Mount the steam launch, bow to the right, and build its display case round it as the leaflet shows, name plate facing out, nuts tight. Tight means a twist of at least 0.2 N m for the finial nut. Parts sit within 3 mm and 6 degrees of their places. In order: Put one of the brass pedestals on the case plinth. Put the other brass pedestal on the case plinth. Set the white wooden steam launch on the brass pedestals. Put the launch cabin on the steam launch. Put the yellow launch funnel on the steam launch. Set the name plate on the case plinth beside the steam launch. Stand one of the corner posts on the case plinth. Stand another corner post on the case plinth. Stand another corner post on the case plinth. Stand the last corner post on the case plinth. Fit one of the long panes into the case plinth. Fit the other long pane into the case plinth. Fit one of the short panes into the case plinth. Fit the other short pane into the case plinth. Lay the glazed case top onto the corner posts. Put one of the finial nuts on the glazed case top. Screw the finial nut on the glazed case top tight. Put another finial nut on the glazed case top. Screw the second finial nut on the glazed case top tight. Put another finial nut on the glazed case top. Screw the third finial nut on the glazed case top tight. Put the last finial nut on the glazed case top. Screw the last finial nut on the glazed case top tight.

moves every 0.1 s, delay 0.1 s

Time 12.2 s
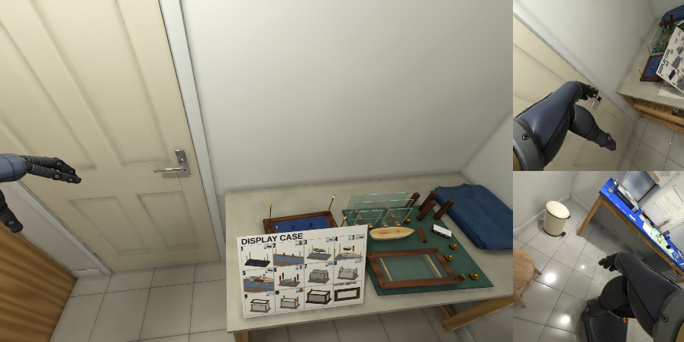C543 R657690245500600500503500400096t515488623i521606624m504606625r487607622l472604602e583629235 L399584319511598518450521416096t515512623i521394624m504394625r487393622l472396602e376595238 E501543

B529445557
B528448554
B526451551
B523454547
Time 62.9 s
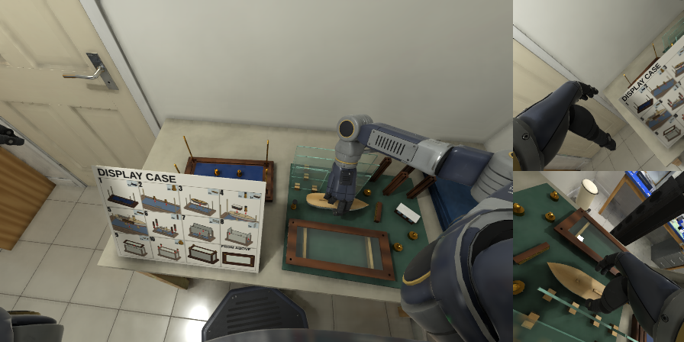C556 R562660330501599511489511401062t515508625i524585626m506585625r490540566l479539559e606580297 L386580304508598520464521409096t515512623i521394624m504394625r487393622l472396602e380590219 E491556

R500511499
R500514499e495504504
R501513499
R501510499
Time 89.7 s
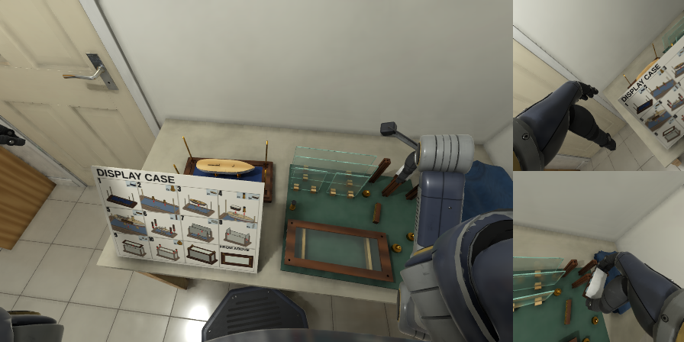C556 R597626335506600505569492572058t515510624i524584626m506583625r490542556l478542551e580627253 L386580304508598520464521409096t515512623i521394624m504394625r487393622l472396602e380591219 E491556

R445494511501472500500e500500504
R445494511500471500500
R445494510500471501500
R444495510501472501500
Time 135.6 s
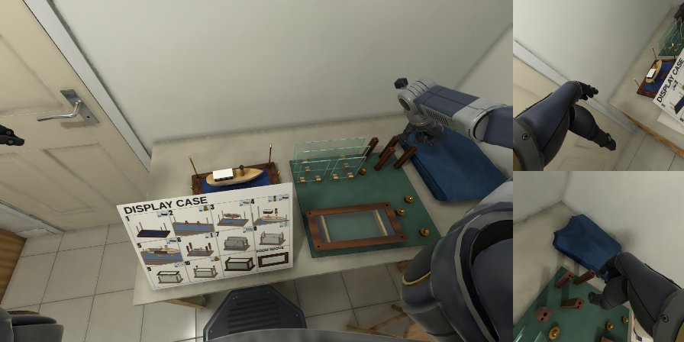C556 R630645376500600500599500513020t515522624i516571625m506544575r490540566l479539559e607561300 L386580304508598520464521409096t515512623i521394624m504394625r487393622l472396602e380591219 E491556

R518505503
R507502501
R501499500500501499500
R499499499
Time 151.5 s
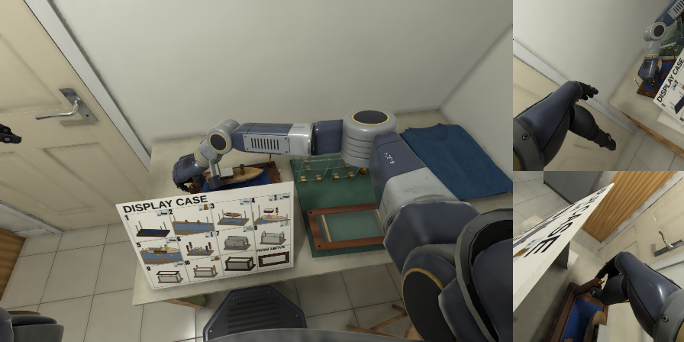C556 R451650333496600500401496489005t515533624i516562626m507544566r490542558l479541553e553582324 L386578303508598520464521409096t515512623i521394624m504394625r487393622l472396602e380589219 E491556

R501501499500490500500
hold
hold
hold
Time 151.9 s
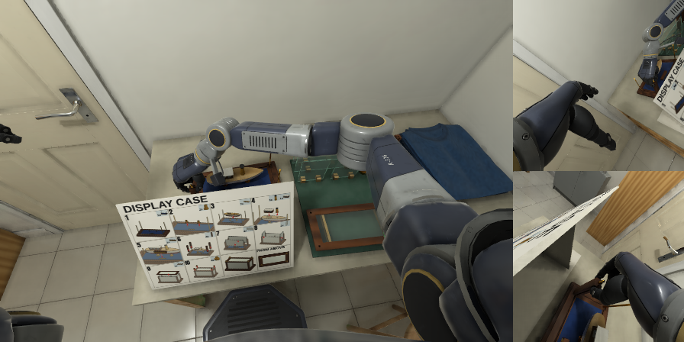C556 R451650333496600499402496482005t515533624i516562626m507544566r490542558l479541553e552584323 L386578304508598520464521409096t515512623i521394624m504394625r487393622l472396602e380589219 E491556

Rt500503499i500497499
Rt501500500i500499500
Rt500498500i500501500
Rt500497500i500503500
Rt500496500i500504500
Rt500494500i500506500m500500502r500500502l500500502
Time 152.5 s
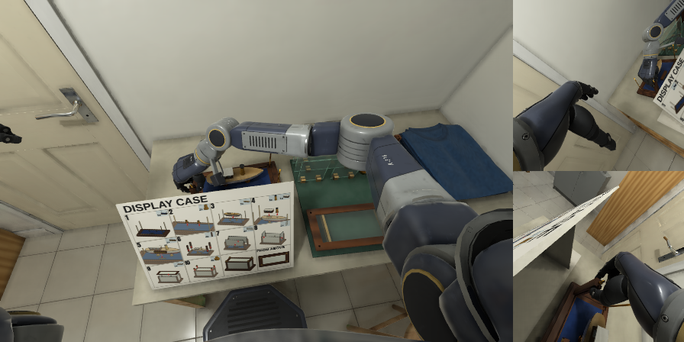C556 R451651333497600499402496482008t515531625i516563626m507544566r490542558l479541553e552584323 L386578304508598520464521409096t515512623i521394624m504394625r487393622l472396602e380589219 E491556

Rt500496500r500499504l500500503
Rm500500502r500499504l500500503
Ri499500500m500500502r500498503
Rm500500502r500499503l500500502
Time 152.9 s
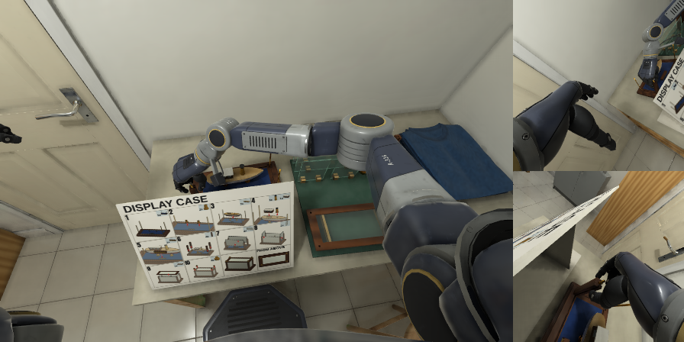C556 R451651333497600499402496482016t515526625i516569626m507544568r490541562l478541556e552584323 L386578303508598520464521409096t515512623i521394624m504394625r487393622l472396602e380589219 E491556

R501498499m500500502r500499503
R501495499m499500502r500500502
R502489500m499500502l500499501
R503482500m500500502e504488504
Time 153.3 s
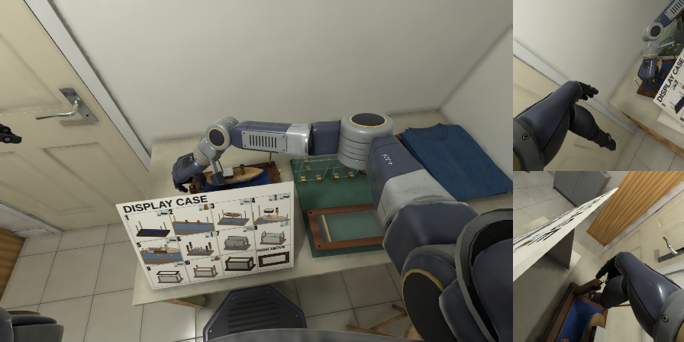C556 R451650333497600499402496482016t515525625i515569626m507544570r490540565l478541558e552584323 L386578303508598520464521409096t515512623i521394624m504394625r487393622l472396602e380589219 E491556

R509476502500501501500m500500502e509485505
R517472506m500500502l501500501
R527473510500503500500m500500502
R539477514499506500500l501499501
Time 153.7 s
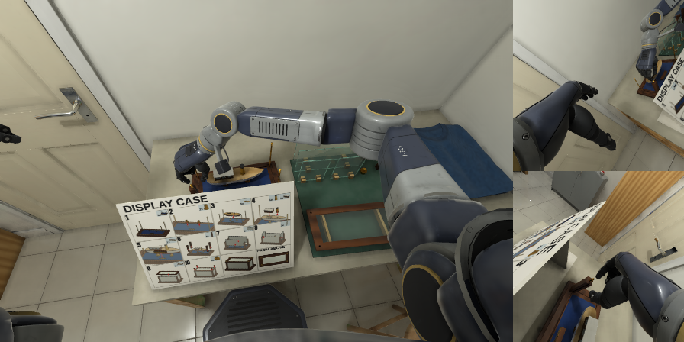C556 R456638335496600499402496483016t515525625i515569626m506543573r490540566l478540559e557578325 L386578303508598520464521409096t515512623i521394624m504394625r487393622l472396602e380589219 E491556

R548482517499509500500t500497500i500502500e543490493
R552488518499512500500e545490489
R554493518499515500500e547494483
R555497516499516501500e546496479
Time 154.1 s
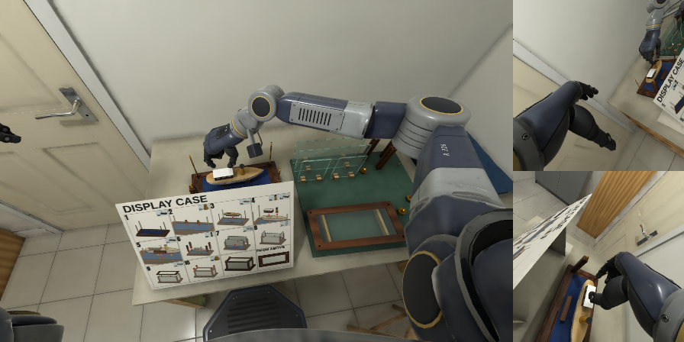C556 R477631343495600499400495499019t515523625i515570626m506543574r490540566l479539560e575574321 L386578303508598520464521409096t515512623i521394624m504394625r487393622l472396602e380589219 E491556

R556500515499517500500e545496475
R557501515500518500500e540497473
R557502515500518500500e537496471
R556504514499518500500
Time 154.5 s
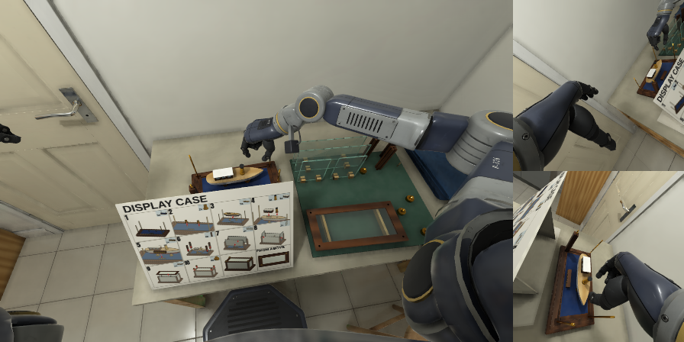C556 R502632351494600500404494526020t515522625i515571626m506543574r490540566l479539560e596572310 L386578303508598520464521409096t515512623i521394624m504394625r487393622l472396602e380589219 E491556

R556504513500518499500
R556504512500518499500e525497470
R557504512500518499500e522495471
R557504512500517499500e519498471
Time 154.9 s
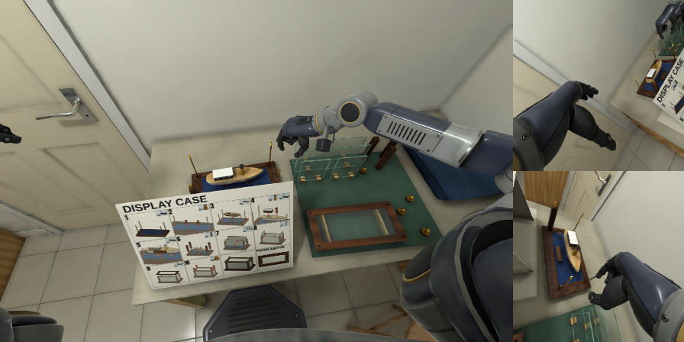C556 R524633357495600501413495549020t515522625i515571626m506543574r490540566l479539560e609571296 L386578304508598520464521409096t515512623i521394624m504394625r487393622l472396602e380589219 E491556

R556504512500517499500e515498474
R556504512499517499500e513496476
R557504511499516499500e511498477
R557504511500516499500e508499481
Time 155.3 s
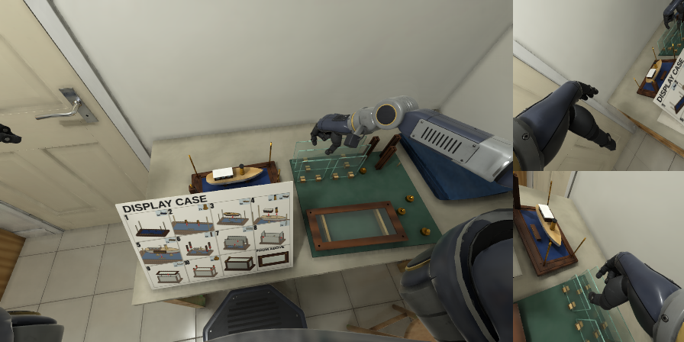C556 R552636363496600501432496573020t515522625i515571626m506543574r490540566l479539560e617570284 L386578304508598520464521409096t515512623i521394624m504394625r487393622l472396602e380589220 E491556

R556505510500515498500
R556505510500515498500
R556506511499515499500e503502490
R556507510499515499500e502500493
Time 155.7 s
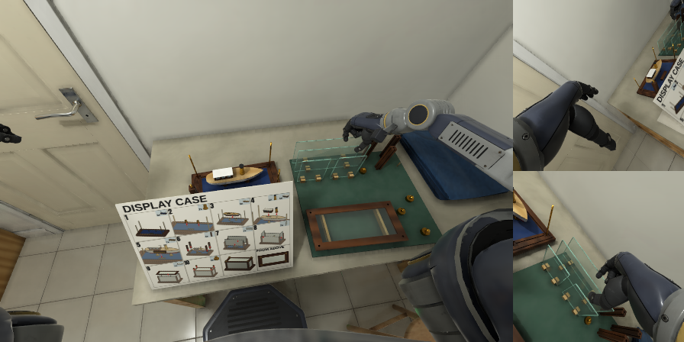C556 R577638368498600502451498587020t515522625i515571626m506543574r490540566l479539560e620571276 L386578304508598520464521409096t515512623i521394624m504394625r487393622l472396602e380589220 E491556

R556508510500515499500e501502495
R556509510500516499500
R553510510500515499500
R547510509500513499500
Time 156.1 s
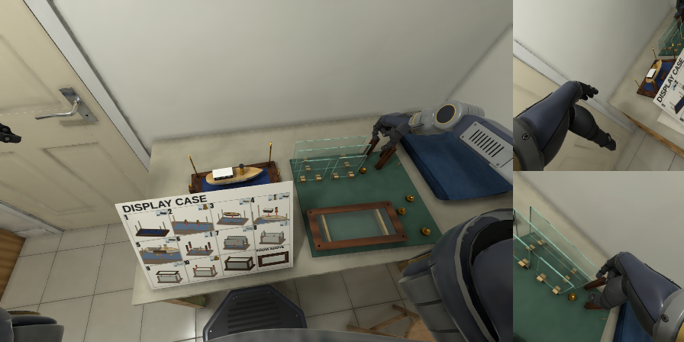C556 R602642373499600501473499596020t515522625i515571626m506543574r490540566l479539560e620572273 L386578304508598520464521409096t515512623i521394624m504394625r487393622l472396602e379589220 E491556

R537508507500511499500e497503507
R524506504500508499500e498500506
R513503502500504500500e498501504
hold
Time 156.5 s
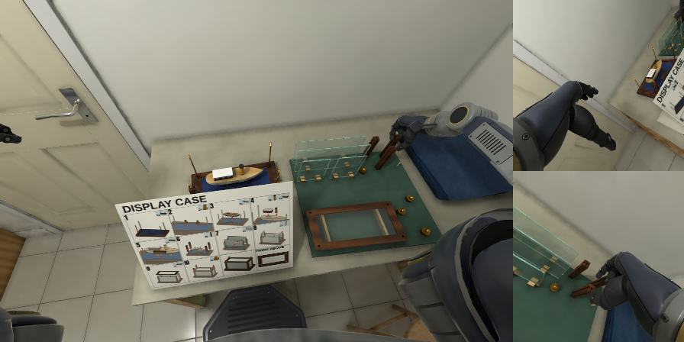C556 R617646376500600500487500599020t515522625i515571626m506543574r490540566l479539560e619575275 L386578304508598520464521409096t515512623i521394624m504394625r487393622l472396602e379589219 E491556

hold
hold
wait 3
R499499499
hold
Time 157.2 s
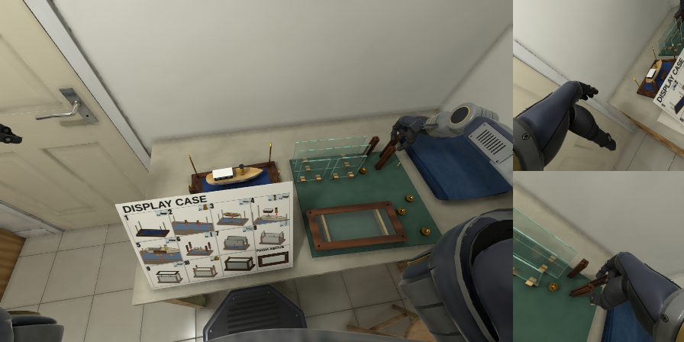C556 R617646377500600500487500599020t515522625i515571626m506543574r490540566l479539560e619575276 L386578304508598520464521409096t515512623i521394624m504394625r487393622l472396602e380590219 E491556

R499499499
hold
hold
R500503498
R500507497
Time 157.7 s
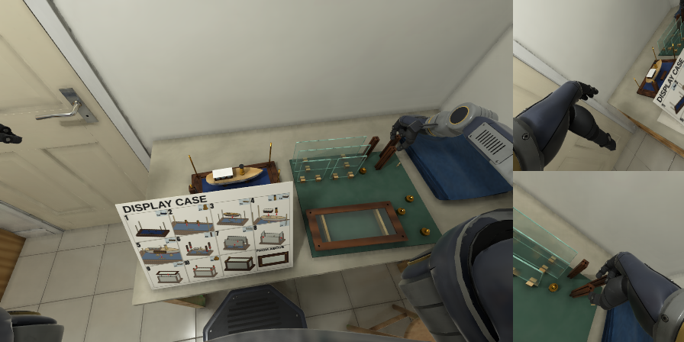C556 R617646377500600500487500599020t515522625i515571626m506543574r490540566l479539560e619575276 L386578304508598520464521409096t515512623i521394624m504394625r487393622l472396602e380590220 E491556

R501511497500501499500
R501513497
R500512497
R500510498
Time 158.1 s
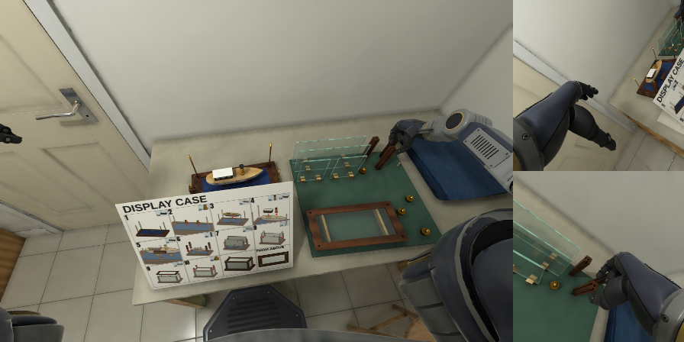C556 R617651376500600500488500599020t515522625i515571626m506543574r490540566l479539560e618578276 L386578304508598520464521409096t515512623i521394624m504394625r487393622l472396602e380590220 E491556

R500507499
R500503499
hold
hold
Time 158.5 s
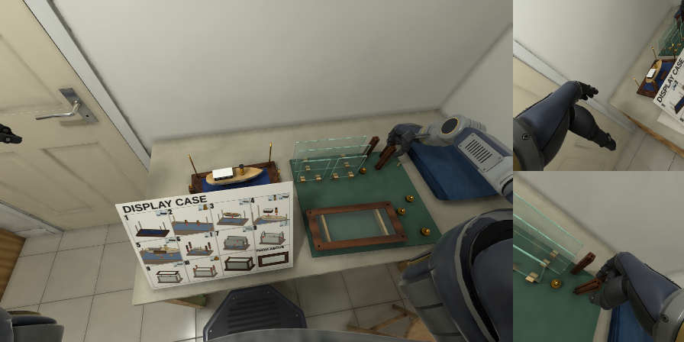C556 R617654375500600500488500599020t515522625i515571626m506543574r490540566l479539560e617580276 L386578304508598520464521409096t515512623i521394624m504394625r487393622l472396602e380590219 E491556

Rt500506500i500492500
hold
Rt501506500i501492499
Rt500505500i501492499
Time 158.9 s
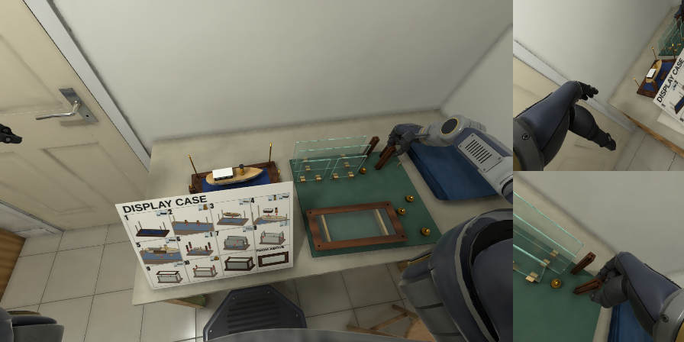C556 R617654375500600500488500599011t515528625i515564626m506543574r490540566l479539560e617580276 L386578304508598520464521409096t515512623i521394624m504394625r487393622l472396602e380590220 E491556

Rt500505500i501493500
Rt500501500i500499500
Rt501505498i501496498m500500499l500500499
R500500499t501509497i501492497m500500497r500500497l500500497
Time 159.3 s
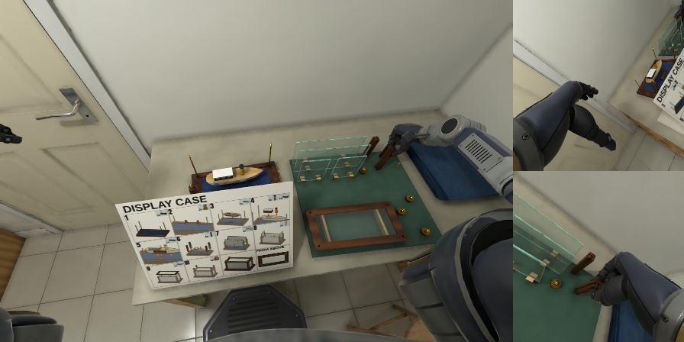C556 R617654375500600500488500599007t515530625i516560626m506543574r490540566l479539560e617580276 L386578304508598520464521409096t515512623i521394624m504394625r487393622l472396602e380590220 E491556

Ri501492497l501500497
R500498499i501491497m500500497r500500497
R500494499m500500497r500500497l501501497
R500490499t500509498m500500497
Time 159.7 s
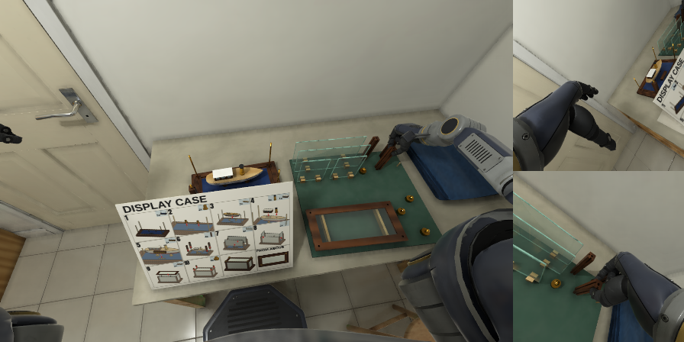C556 R617654375500600500488500599006t515531624i516559625m506544571r490540562l479539557e617580276 L386578304508598520464521409096t515512623i521394624m504394625r487393622l472396602e380590219 E491556

R500486499m500500497r500500497l500500498
R500483499t501509498m500500497r500501497l500500498e504487499
R500484499
R500488499m500500497r500501498l500501498
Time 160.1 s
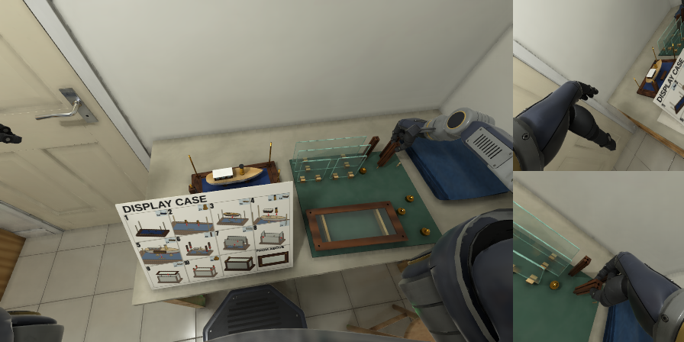C556 R617649375500600500488500599006t515531624i516559625m507544567r490540559l479539554e619576275 L386578304508598520464521409096t515512623i521394624m504394625r487393622l472396602e380590219 E491556

R499492499
hold
Rm500501498r499501499l500501499
hold
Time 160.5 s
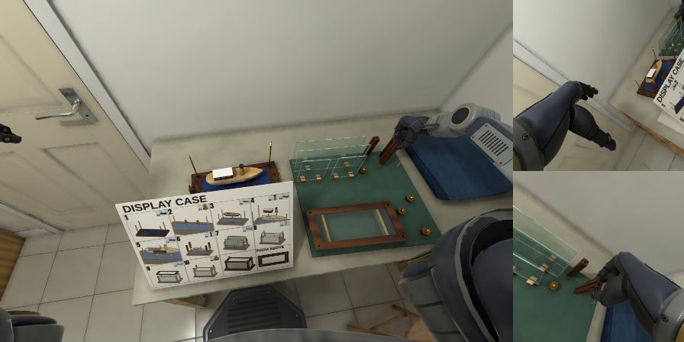C556 R617645375501600500488500599006t515531624i516559625m507544564r490541557l479540552e619574275 L386578304508598520464521409096t515512623i521394624m504394625r487393622l472396602e379589220 E491556

hold
R500494499r500501499
R500486499
R500474499
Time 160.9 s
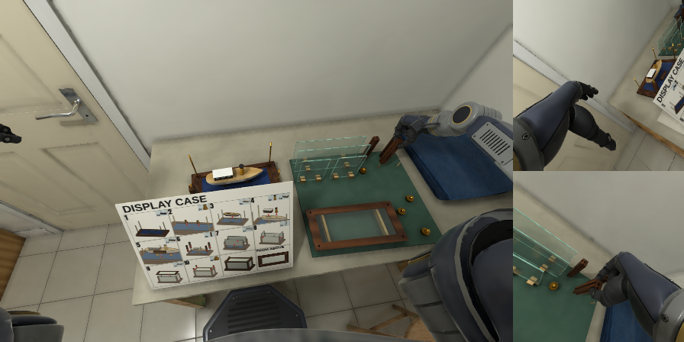C556 R617643375500600500488500599006t515531624i516559625m507545563r490542556l478541551e619574274 L386578304508598520464521409096t515512623i521394624m504394625r487393622l472396602e379589219 E491556

R500463499e504479498
R500455499e504474497
R499450499e503473498
R499452498e503473498
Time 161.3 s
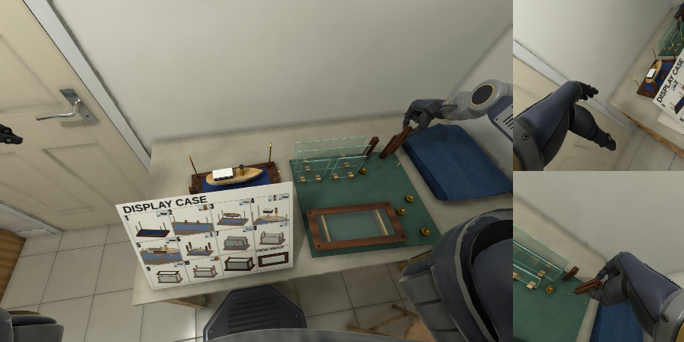C556 R617627375501600500488500599006t515531624i516559625m507545563r490542556l478541551e621566273 L386579304508598520464521409096t515512623i521394624m504394625r487393622l472396602e380590219 E491556

R500458499
R500469499
R500479499
R500491499
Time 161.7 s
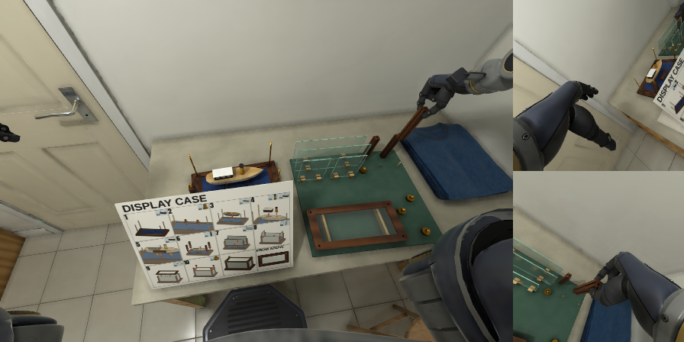C556 R617610376501600500488500599006t515531624i516559625m507545563r490542556l478541551e622555272 L386577304508598520464521409096t515512623i521394624m504394625r487393622l472396602e379589220 E491556

R500497499
hold
hold
B500499505
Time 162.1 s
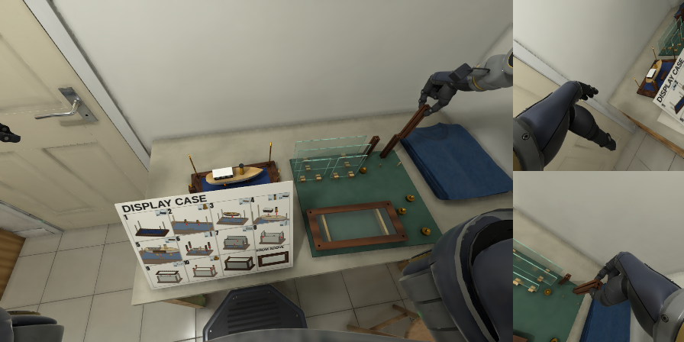C556 R617608375500600500488500599006t515531624i516559625m507545563r490542556l478541551e622554272 L386578304508598520464521409096t515512623i521394624m504394625r487393622l472396602e379589220 E491556

B499495518
B499490535
B498487549
B498485557
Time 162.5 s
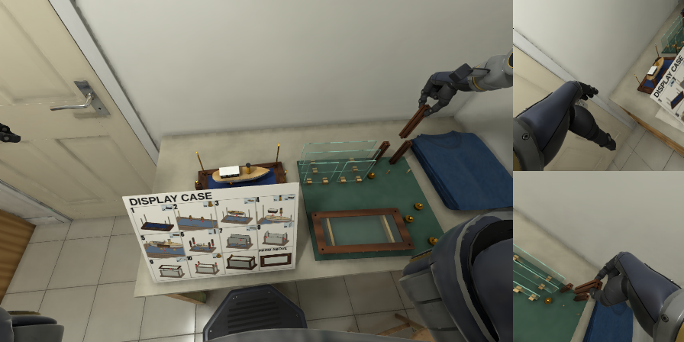C556 R617608375500600500488500599006t515531624i516559625m507545563r490542556l478541551e623554270 L386578304508598520464521409096t515512623i521394624m504394625r487393622l472396602e379589222 E491556

B498484559
B499485553
B499489540
B499494523
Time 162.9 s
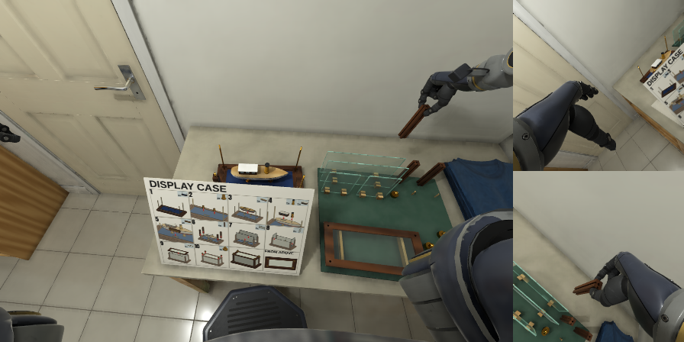C556 R617608376500600500488500599006t515531624i516559625m507545563r490542556l478541551e622554270 L386577304508598520464521409096t515512623i521394624m504394625r487393622l472396602e378589222 E491556

hold
hold
hold
hold
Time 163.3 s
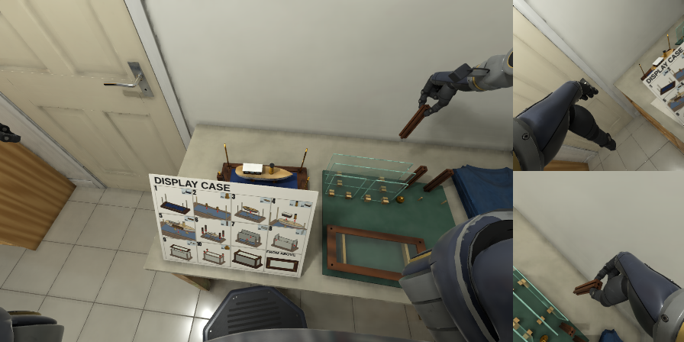C556 R617608375501600500488500599006t515531624i516559625m507545563r490542556l478541551e622554272 L386578304508598520464521409096t515512623i521394624m504394625r487393622l472396602e379589220 E491556

hold
hold
R493499499500498500500
R483499499500496500500
